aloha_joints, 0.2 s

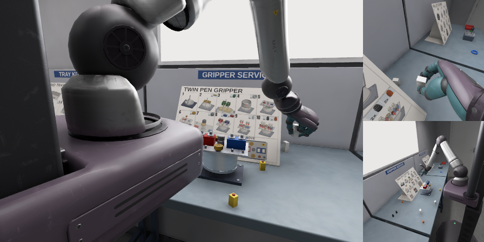R joints 24 47 10 101 36 -21 15, 648 -173 124, 51 24 -83, 43 -90 0, 10, tips 15 34 124, 24 59 126, 7 60 125, -10 41 57, -22 41 52. Torso joints 786. Base. Camera -107 -240 311, 78 58 -23, 60 -80 1
[0.422, 0.817, 0.169, 1.771, 0.634, -0.366, 0.267, 0.11, 0.015, 0.034, 0.124, 0.024, 0.059, 0.126, 0.007, 0.060, 0.125, -0.010, 0.041, 0.057, -0.022, 0.041, 0.052, 0.786, 0.000, 0.000, 0.000]

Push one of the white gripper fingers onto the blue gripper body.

[0.517, 0.676, 0.253, 2.054, 0.573, -0.509, 0.355, 0.00, 0.018, 0.055, 0.116, 0.022, 0.048, 0.122, 0.006, 0.049, 0.120, -0.011, 0.042, 0.057, -0.021, 0.041, 0.052, 0.786, 0.000, 0.000, 0.000]
